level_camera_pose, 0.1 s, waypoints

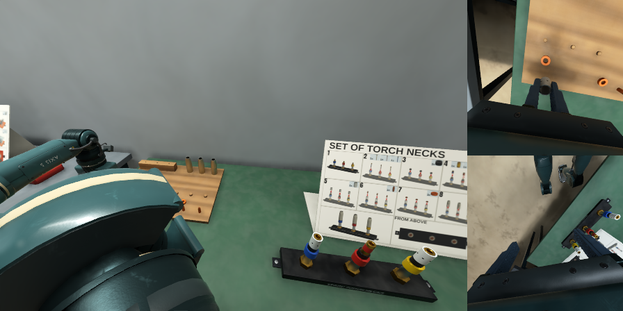R 326 146 -57, 0 100 0, -64 0 76, 110. L -442 416 420, 0 100 0, 99 0 -15, 20. Base. Head 50 32. Camera 487, 0 53 85, 100 0 0
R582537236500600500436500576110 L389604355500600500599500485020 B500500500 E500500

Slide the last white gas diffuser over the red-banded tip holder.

L389602355500600500599500485010 B501500500 E495500
